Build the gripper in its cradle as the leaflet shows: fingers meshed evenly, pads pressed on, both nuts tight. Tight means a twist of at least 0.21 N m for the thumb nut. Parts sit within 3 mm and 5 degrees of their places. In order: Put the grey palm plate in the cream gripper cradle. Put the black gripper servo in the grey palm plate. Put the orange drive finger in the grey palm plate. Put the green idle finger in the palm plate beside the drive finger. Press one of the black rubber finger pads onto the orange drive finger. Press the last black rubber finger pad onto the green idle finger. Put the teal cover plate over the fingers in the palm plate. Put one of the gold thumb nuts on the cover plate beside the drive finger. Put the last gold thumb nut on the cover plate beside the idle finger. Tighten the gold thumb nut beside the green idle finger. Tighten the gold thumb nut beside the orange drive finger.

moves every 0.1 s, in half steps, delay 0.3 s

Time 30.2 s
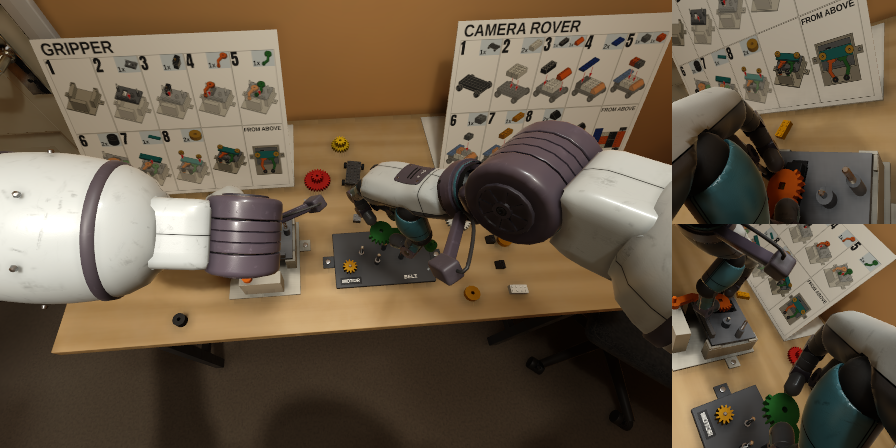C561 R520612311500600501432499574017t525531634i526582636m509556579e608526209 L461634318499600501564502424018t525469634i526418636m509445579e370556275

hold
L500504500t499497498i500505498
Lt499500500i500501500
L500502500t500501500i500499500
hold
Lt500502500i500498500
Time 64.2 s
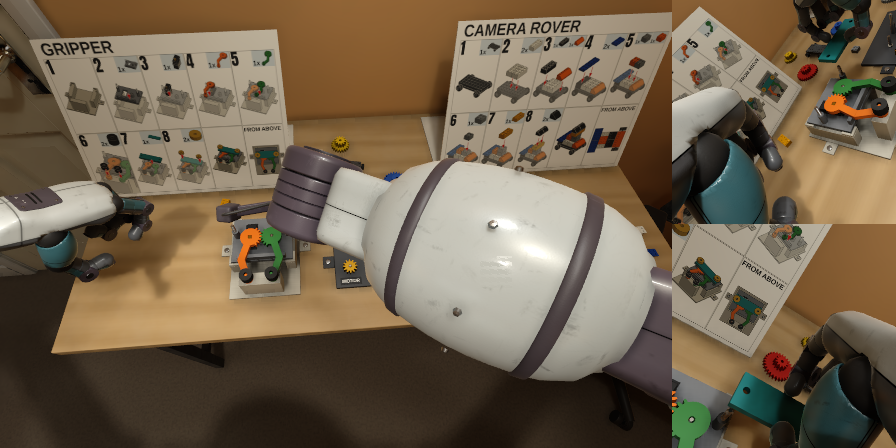C561 R487622327500600503499497600016t524532634i526581636m509555579e583545233 L422613303500600500445500416016t524468633i526416635m509446593e298559241

R453512492501496502500e474498525
R478518496e490508514
R496514499
R500506500
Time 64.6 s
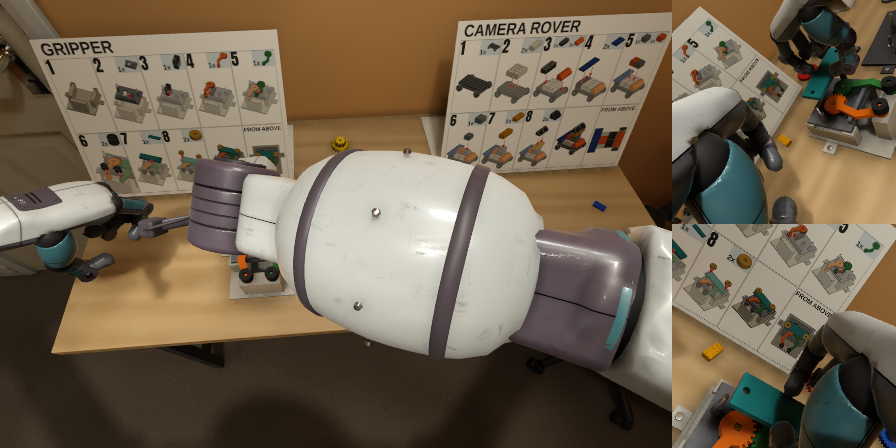C561 R468623324500600502493498600016t524532634i526581636m509555579e571541243 L421613303500600500445500416016t524468633i526416635m509446593e298559241

hold
hold
hold
R500502500496500501500
R500506500494502502500
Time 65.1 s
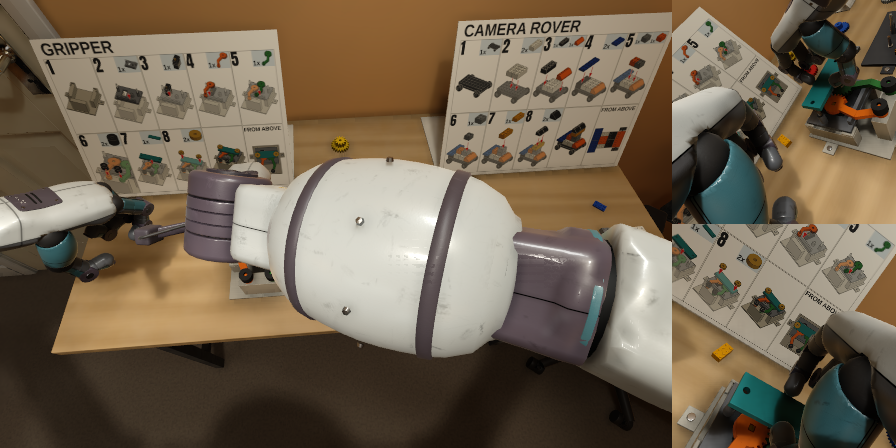C561 R467625323499600502493497600016t524532634i526581636m509555579e570542245 L422613303500600500445500416016t524468633i526416635m509446593e298559241

R501508502
R500508500
R500508500
R500510500
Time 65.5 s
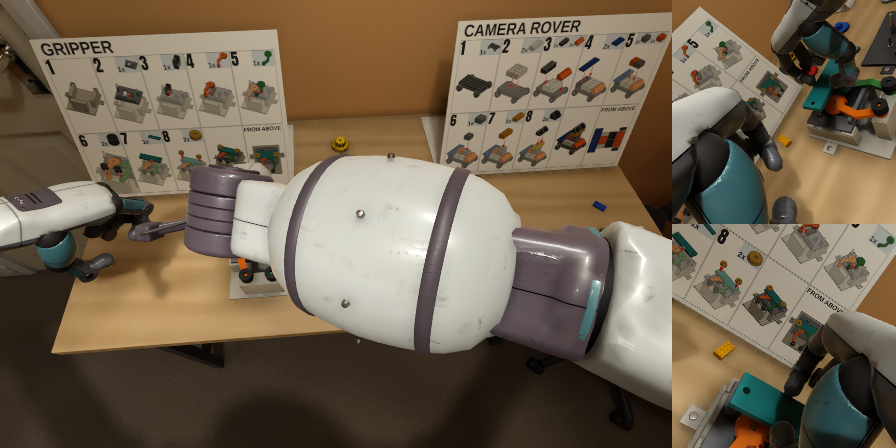C561 R467626323498600500494500600016t524532634i526581636m509555579e570543245 L422613303500600500445500416016t524468633i526416635m509446593e298559241

R500510500
R500510500
R500512500
R500512500
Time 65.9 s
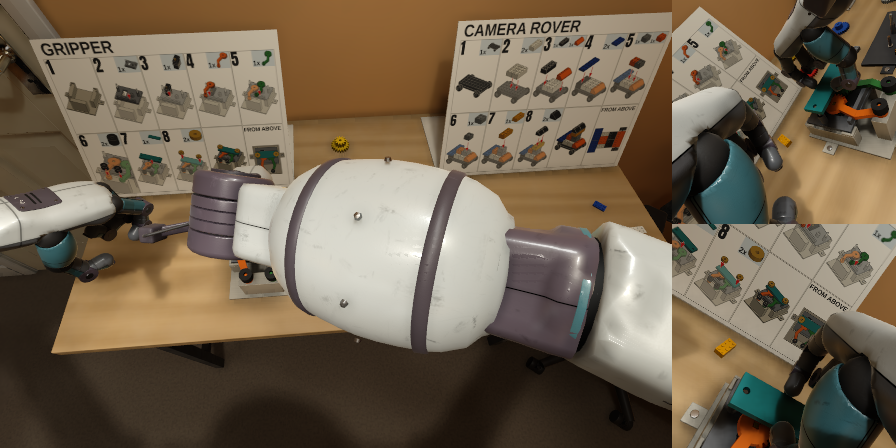C561 R467628323498600500494500600016t524532634i526581636m509555579e570543246 L421613303500600500445500416016t524468633i526416635m509446593e298559241

R500510500
R500510500
R500512500
R500510500
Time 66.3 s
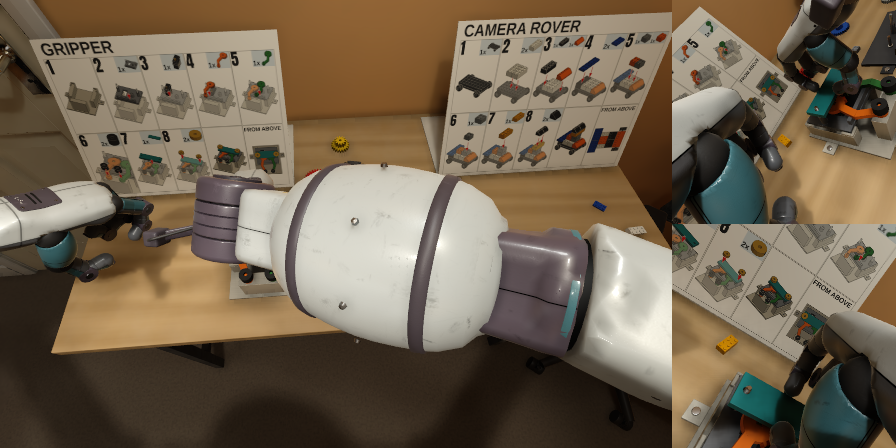C561 R467630323498600500494500600016t524532634i526581636m509555579e569544246 L421613303500600500445500416016t524468633i526416635m509446593e298559241

R500506500
hold
hold
R500506500t500504498i500495499
Rt500500501i500499500
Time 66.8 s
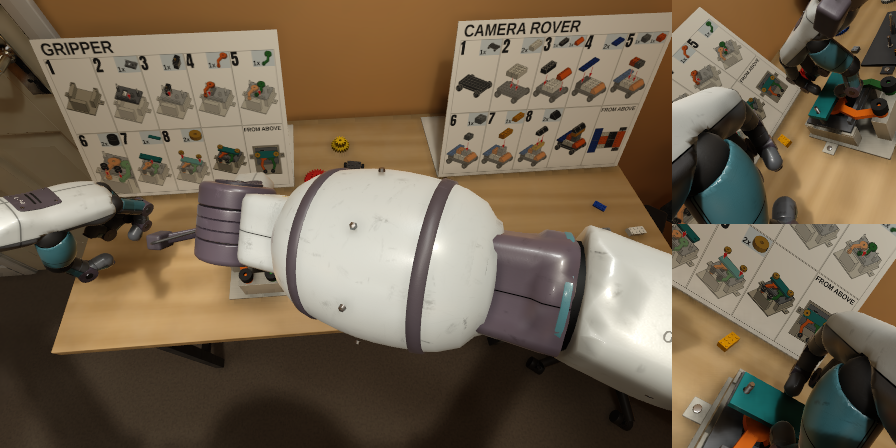C561 R467632323498600500494500600016t524532634i526582636m509555579e569545247 L422613303500600500445500416016t524468633i526416635m509446593e298559241

Rt500499500i500501500
hold
Rt500498500i500502500
R500500500t500498500i500502500
R500494500t500494500i499506500m500500501
R500488500t500492501i499509500m500499507
R500478500t498491506i498510504m500498509
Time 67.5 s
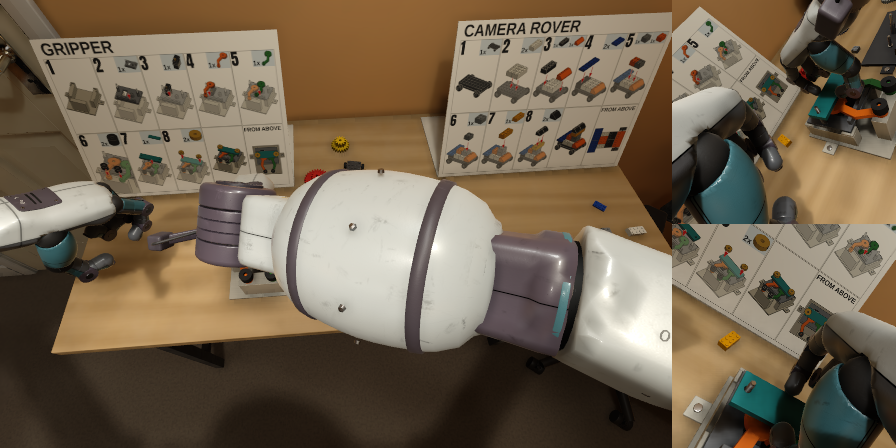C561 R467632323498600500494500600018t524531634i526583636m509555579e569545247 L421613303500600500445500416016t524468633i526416635m509446593e298559241

R502468499t497491512i497510510m500499509
R510458497t498496508m500501507e510486484
R523454493t498500502e521490474
R553468483t499500500e543498455
